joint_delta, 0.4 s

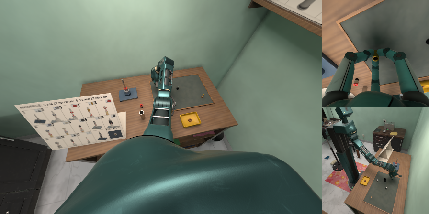R joints 27 51 55 33 -82 126, 635 -211 867, 0 0 -100, -87 -50 0, 10, tips 0 -12 152, 12 7 152, -13 7 152. Torso joints 614. Base. Camera 98 -25 1493, 48 -19 -86, -36 -93 0

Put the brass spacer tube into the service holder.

R435507641468403628490t500509496i488492493m513492493 B500500500
